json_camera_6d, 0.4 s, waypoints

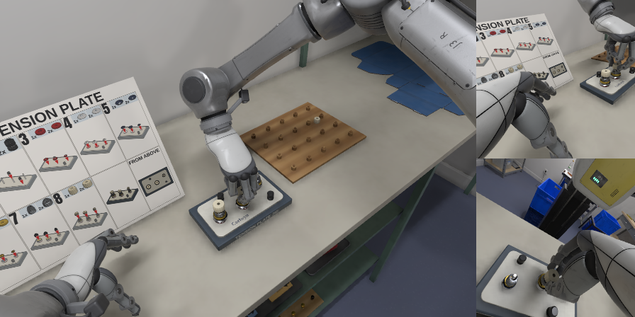R 8 70 696, 5 73 68, 47 58 -66, 18, tips 15 31 134, 26 65 136, 7 65 135, -11 44 66. L -186 201 563, 41 46 79, 32 74 -60, 104, tips 9 10 133, 25 -112 135, 6 -113 135, -11 -113 131. Base. Camera 601, -4 -73 -68
{"right": {"position": [0.008, 0.070, 0.696], "rotation": [0.880, -0.352, 0.320, 0.473, 0.584, -0.659], "gripper": 0.018, "thumb": [0.015, 0.031, 0.134], "index": [0.026, 0.065, 0.136], "middle": [0.007, 0.065, 0.135], "ring": [-0.011, 0.044, 0.066]}, "left": {"position": [-0.186, 0.201, 0.563], "rotation": [0.855, -0.495, -0.158, 0.317, 0.737, -0.597], "gripper": 0.104, "thumb": [0.009, 0.010, 0.133], "index": [0.025, -0.112, 0.135], "middle": [0.006, -0.113, 0.135], "ring": [-0.011, -0.113, 0.131]}, "base": [0.000, 0.000, 0.000]}

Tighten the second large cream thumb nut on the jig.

{"right": {"position": [0.009, 0.070, 0.697], "rotation": [0.998, -0.069, 0.013, 0.057, 0.679, -0.732], "gripper": 0.003, "thumb": [0.016, 0.041, 0.132], "index": [0.025, 0.058, 0.134], "middle": [0.007, 0.060, 0.133], "ring": [-0.011, 0.045, 0.062]}, "left": {"position": [-0.185, 0.201, 0.564], "rotation": [0.855, -0.495, -0.154, 0.317, 0.735, -0.600], "gripper": 0.104, "thumb": [0.009, 0.010, 0.133], "index": [0.025, -0.112, 0.135], "middle": [0.006, -0.113, 0.135], "ring": [-0.011, -0.113, 0.131]}, "base": [0.000, 0.000, 0.001]}
